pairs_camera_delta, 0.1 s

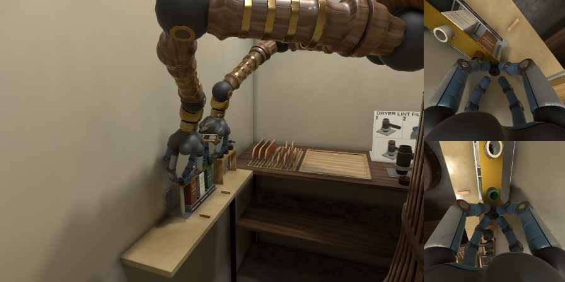R -11 63 1257, -18 92 35, -35 -40 85, 27, tips 0 -26 179, 21 -1 176, 2 20 176, -23 -4 177. L -111 126 1038, -19 92 35, 86 32 -39, 34, tips 0 27 179, 27 0 179, 0 -27 179, -27 0 179. Base. Camera 552, -4 -96 -27

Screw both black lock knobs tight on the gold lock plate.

R: position x=+0 y=-1 z=+2 rotation rx=+4.6 ry=-21.7 rz=-8.6 grip=-1 thumb thumb_x=+0 thumb_y=+0 thumb_z=+0 index index_x=+0 index_y=+0 index_z=+0 middle middle_x=-1 middle_y=-1 middle_z=-1 ring ring_x=+3 ring_y=+5 ring_z=-1 | L: position x=+0 y=+0 z=+1 rotation rx=+4.6 ry=-21.7 rz=-8.6 grip=+1 thumb thumb_x=+0 thumb_y=+0 thumb_z=+0 index index_x=+0 index_y=+0 index_z=+0 middle middle_x=-1 middle_y=+1 middle_z=+0 ring ring_x=+0 ring_y=+0 ring_z=+0 | base forward=+0 left=+0 turn_left=+0.0
